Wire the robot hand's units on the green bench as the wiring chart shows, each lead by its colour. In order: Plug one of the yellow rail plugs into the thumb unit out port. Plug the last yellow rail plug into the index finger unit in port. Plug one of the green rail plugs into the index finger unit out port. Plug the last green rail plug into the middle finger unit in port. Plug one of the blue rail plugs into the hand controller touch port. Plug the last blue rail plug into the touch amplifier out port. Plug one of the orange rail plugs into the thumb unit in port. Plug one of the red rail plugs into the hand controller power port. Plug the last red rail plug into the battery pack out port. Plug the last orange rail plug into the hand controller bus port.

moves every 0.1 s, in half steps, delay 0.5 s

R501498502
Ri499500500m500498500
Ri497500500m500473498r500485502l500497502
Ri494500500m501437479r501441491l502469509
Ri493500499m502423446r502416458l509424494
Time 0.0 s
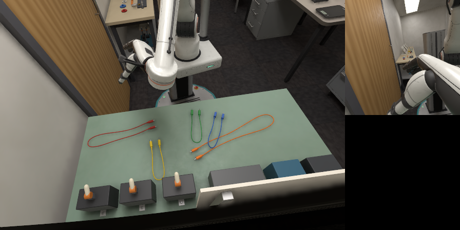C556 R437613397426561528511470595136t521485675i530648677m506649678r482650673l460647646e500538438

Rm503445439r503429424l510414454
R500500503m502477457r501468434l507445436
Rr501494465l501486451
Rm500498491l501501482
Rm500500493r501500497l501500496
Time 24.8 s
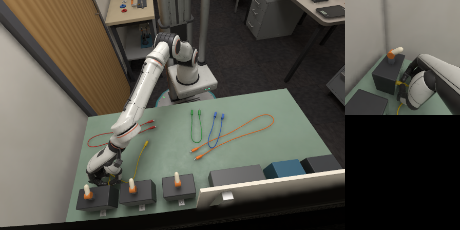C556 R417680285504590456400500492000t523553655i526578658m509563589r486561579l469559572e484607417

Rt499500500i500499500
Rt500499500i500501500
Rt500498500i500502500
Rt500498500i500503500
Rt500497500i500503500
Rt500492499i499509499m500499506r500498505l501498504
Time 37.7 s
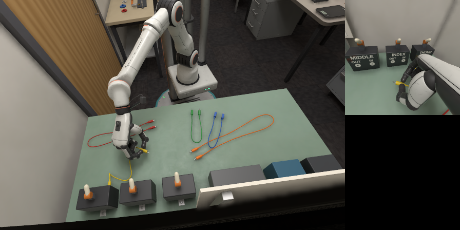C556 R449674319539589477448501415000t524551655i526578657m509564589r486561579l469559572e489586448

R493504482498530501500
R493506482497528500500
R493504479496530501500
R495506478494530499500
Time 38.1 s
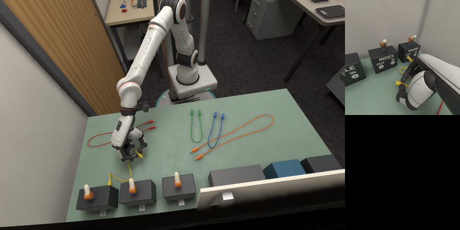C556 R445675314531589467426501433000t524551655i526578657m509564589r486561579l469559572e492586449

R495504478493530498500
R492506478493530498500
R496506473493534498500
R496508464492538499500
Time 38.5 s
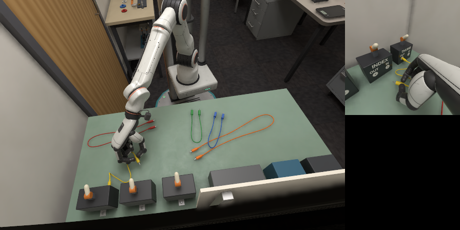C556 R443676310524588459413500451000t524551655i526578657m509564589r486561579l469559572e494586446

R501508460492534499500
R502508462493524501500
R503504472497514503500
R503502487498506501500
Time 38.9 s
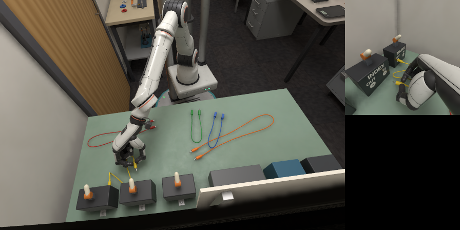C556 R442678304515585450404501472000t524551655i526578657m509564589r486561579l469559572e495588442

Rt500506497
Rt500505498i501494497
Rt501503499i501496498
R500496500m500499502r500500501l501499501
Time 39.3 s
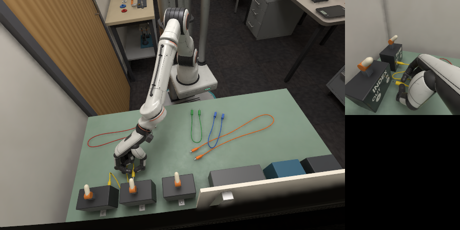C556 R441680296505583445400500490000t524551655i526578657m509564589r486561579l469559572e496592434

R500496497r500499502l501499502
R499496493t500503499m500499503
R501496492
R502496493
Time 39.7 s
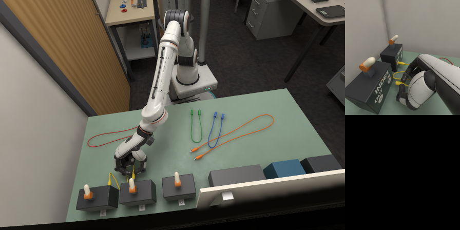C556 R441680296505583444400500491000t524551655i526578657m509564589r486561579l469559572e496592433

R501498494
R501498494
R502498496
R502498496
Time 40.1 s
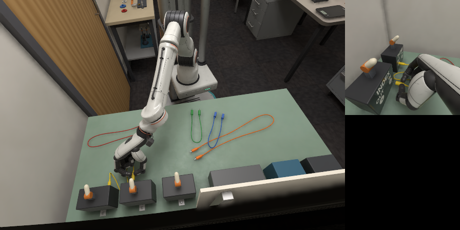C556 R441679294505583444400500491000t524551655i526578657m509563592r486560582l469558574e495593432

R502498496
R502496496
Rt501504498l501500501
R500496500m500500499l501500500
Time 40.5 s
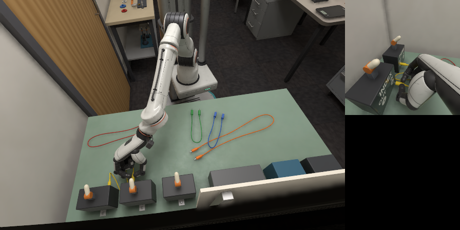C556 R441679292505583444400500491000t524551655i526578657m509563592r486560582l469558574e495594431

Rt501505497i501495497r499501499l500500499
Rt501506498i501494497m500501498r499501498l500501498
Rt501507497i501493496m500501498
Rt502511495i502489494m500501500l501500500
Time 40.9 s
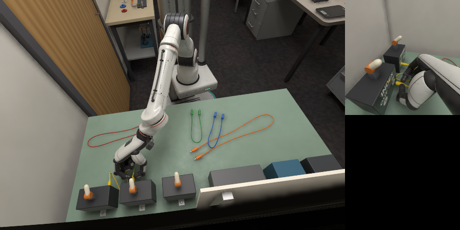C556 R442679292505583444400500491000t524551655i526578657m509563592r486560582l469558574e495594430

Rt503517491i503484490
Rt503516492i503485491m500499500
Rt503518492i503483490m500500499
R502498499l500500499
Rt503516492i503484490r500501499
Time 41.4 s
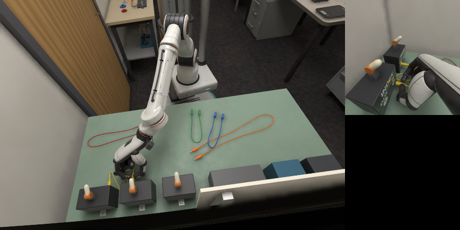C556 R441679291505583444400500491000t524551655i526578657m509564590r485561580l469559573e495594430

R500498497t504517491i504483489m500500499
hold
R502498496
R502496493
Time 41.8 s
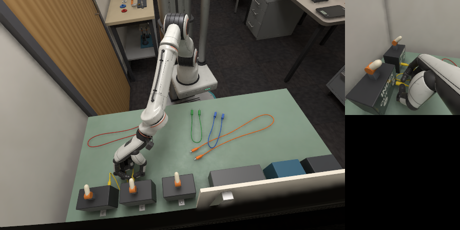C556 R442679291505583444400500491000t523552655i526578657m509564590r485561580l469559573e495594430

R504496492
R502498493
R504498492
R504498492
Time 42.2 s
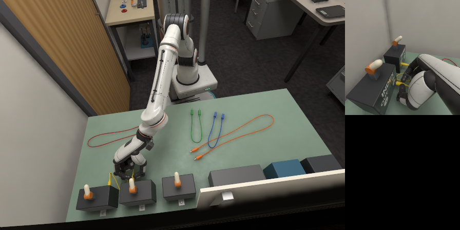C556 R441679291505583444400500491000t523552654i526578657m509564589r485561579l468559572e495594430

R504498489
R505498488
R505498488
R504496489
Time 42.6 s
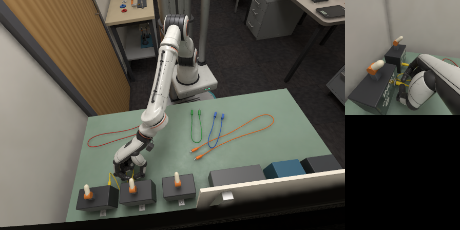C556 R442679290505583444400500491000t523552654i526579657m509564589r485561579l468559572e495595429

R503496487
R504496486
hold
hold
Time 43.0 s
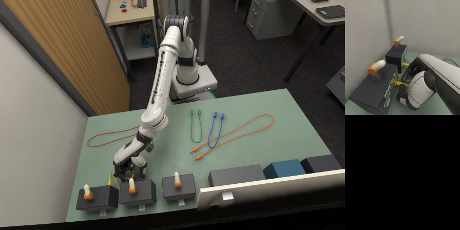C556 R442679289505583444400500492000t523552654i526579657m509564589r485561579l468559572e495596428

hold
hold
R506496492
hold
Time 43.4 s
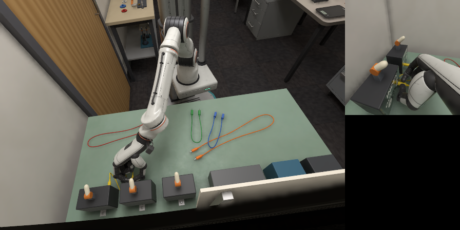C556 R442679288505583444400500492000t522552654i526579657m509564589r485561579l468559572e495596427

R508496491
hold
R506494492
R507494489
R507496489
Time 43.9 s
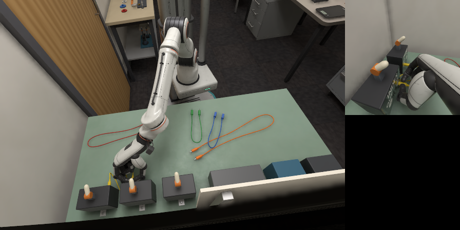C556 R442679288505583444400500492000t523552654i526579657m509564589r485561579l468559572e495596427

R507494489
Rt505516493
hold
hold
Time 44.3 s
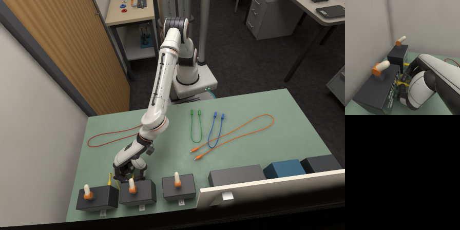C556 R442679287505583444400500492000t523552654i526579657m509564589r485561579l468559572e495597426

R505496496
R503496500
R503496503
R502496506
Ri504481488
R501494504
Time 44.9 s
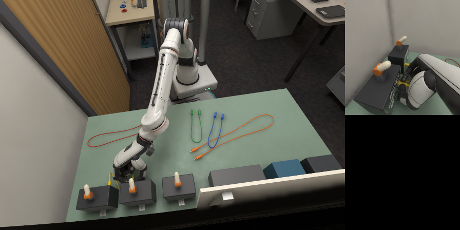C556 R442679286505583444400500492000t522553654i526579657m509564589r485561579l468559572e495597426

hold
hold
hold
R501496502
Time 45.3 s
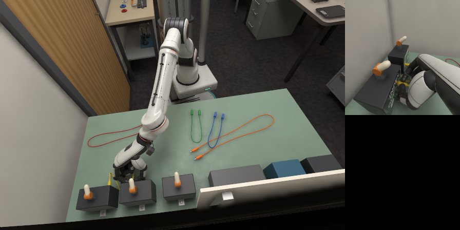C556 R442679287505583444400500491000t523553654i526579658m509564589r485561579l468559572e495596427

hold
hold
hold
hold
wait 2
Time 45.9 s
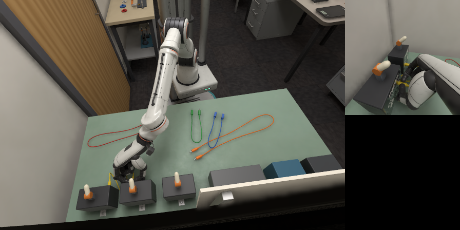C556 R442679287505583444400500491000t523553655i526579658m509564589r485561579l468559572e495596426

hold
R501498502t504511495i503486492
Rt501503499i501496498
Rt500499500i500501500
Rt500498500
Rt500497500i499502500
Rt500497500i500503500
R500498503t500494500i499508499m500499503r500499502l500499502
Rt501494500i499510499m500498509r500497505l501498505
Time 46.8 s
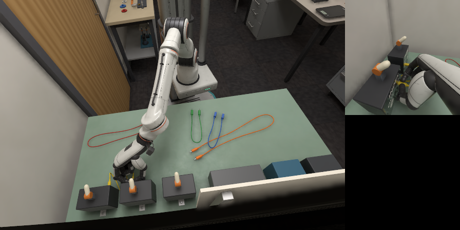C556 R442679287505583444400500491000t524552655i526580658m509564589r485561579l468559572e495596426

Rt501496500i499506499m500498512r501497509l500498504
Rm500499510r500499506l502498507
Ri500499500m499500507r500499504l501500505
Rr500500503l501500505
Rm500500503r500500503
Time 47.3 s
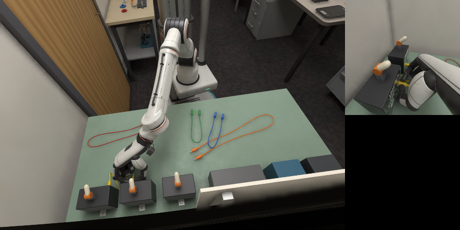C556 R442679287505583444400500491006t523547655i525586657m509563590r486561581l468558573e495597426

Rr500500503l500500502
Rr500500503l501500502
R501492504t500496500i500503500r500499502
R500472513500494500500t499491501i499509500r500499502l501499501
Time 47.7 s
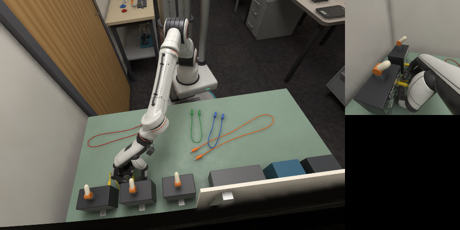C556 R442679287505583444400500491010t524544655i525590657m509561603r486558588l469556581e495597426

R500452526503486500500t498486504i498514504l500499501
R507444540504472502500t496485513i497516514
R519452549507462502500t497486518i498512519
R524468548507460502500t500489516
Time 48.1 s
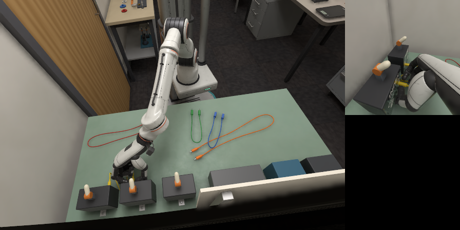C556 R442679287505583444400500491011t524544655i525590657m509561605r486558593l470556584e495596427

R528482544507460502500
R527492542507462502500t501498503i500503502
R526494538507462502500t503499501
R525498534507462502500t502499500
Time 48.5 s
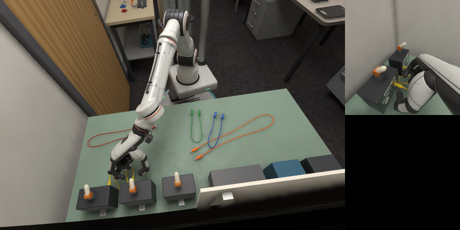C556 R444669294514585448404499473038t521526668i521609671m509561605r486557594l470555585e495590437

R525498534504462502500t499499500
R525500534504462502500
R525500531504460502500
R525500531504460502500
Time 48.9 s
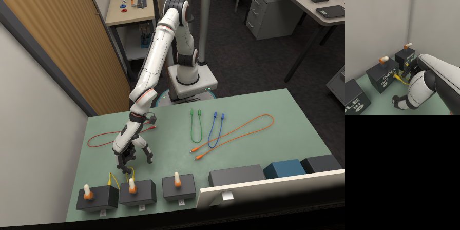C556 R451667304525587459415499447046t522520677i521613678m509561605r486557594l470555585e496586446

R527500532503458500500
R528500534502454499500
R529500535500450497500
R533500540500446497500
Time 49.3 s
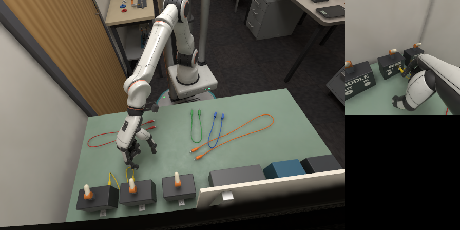C556 R456667311533590470433499425047t522519677i521614678m509561605r486557594l470555585e495585450

R534500542500442497500
R537500542500438497500
R537502542502438496500
R537502542502440496500
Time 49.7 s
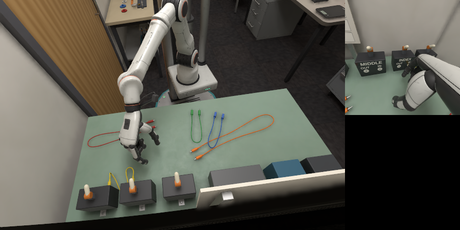C556 R463668319540590483462500408047t522519677i521614678m509561605r486557594l470555585e493585451

R537502542503438497500
R537502542503438497500
R538502543505438496500
R540500545505440496500
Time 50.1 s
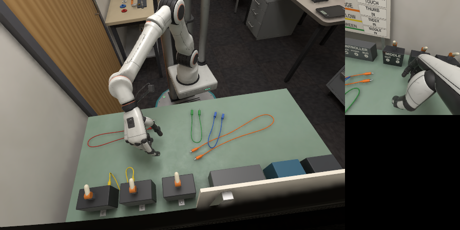C556 R471668329543590501504499400047t522519677i521614678m509561605r486557594l470555585e489587447

R542500548505438496500
R545502548508438494500
R545504548512440493500
R548504551515440493500
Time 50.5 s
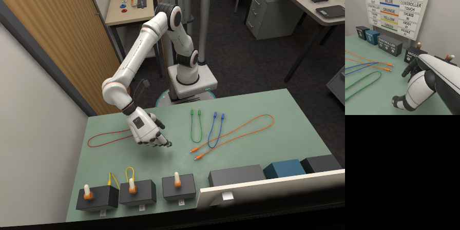C556 R478668339538590520547499412047t522519677i521614678m509561605r486557594l470555585e485590441

R547502554515442493500
R550504557516444494500
R551510559515446496500
R547518557513454497500
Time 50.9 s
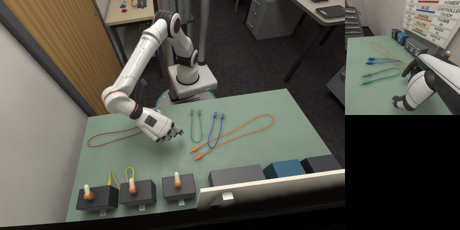C556 R487669350527589537581500441047t522519677i521614678m509561605r486557594l470555585e485594433

R536524550510464500500
R521530535507480499500
R508528516
R502516509504500499500
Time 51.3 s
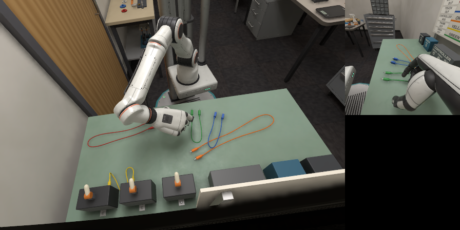C556 R496670363511585552598500479047t522519677i521614678m509561605r486557594l470555585e490596428

R501502504503500500500
hold
hold
hold
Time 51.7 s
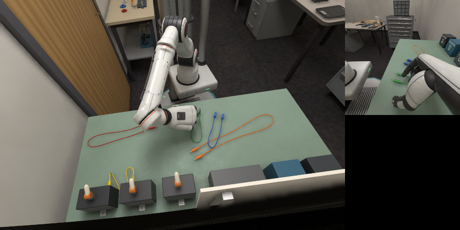C556 R500676370502583556600500496047t522519677i521614678m509561605r486557594l470555585e493596428

hold
R500500503
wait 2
R500502513500502500500
R502506522500506500500
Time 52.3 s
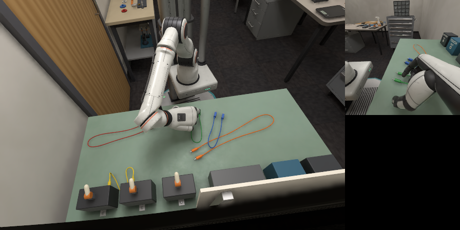C556 R501676371502582557600500496047t522519677i521614678m509561605r486557594l470555585e493596427

R503510526499508498500
R502512524499508498500
R501516517500508500500
R499518508
